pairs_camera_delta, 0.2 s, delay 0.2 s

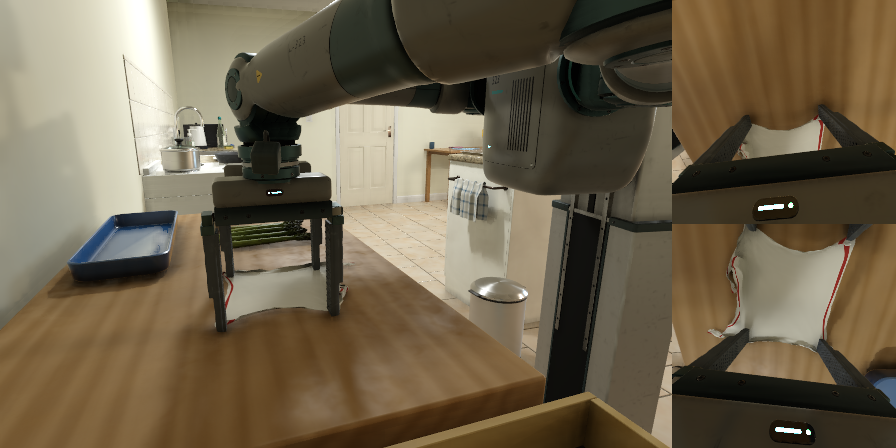R -102 67 652, 2 97 23, -98 6 -18, 127. L -70 107 490, 2 97 25, -97 8 -25, 126. Base. Camera 235, -2 -97 -24

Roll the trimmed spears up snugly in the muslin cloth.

R: position x=-1 y=+5 z=+6 rotation rx=+0.6 ry=-0.4 rz=+0.2 grip=+1 | L: position x=+3 y=+7 z=-4 rotation rx=-0.3 ry=-0.1 rz=-0.8 grip=+1 | base forward=+0 left=+0 turn_left=+0.0
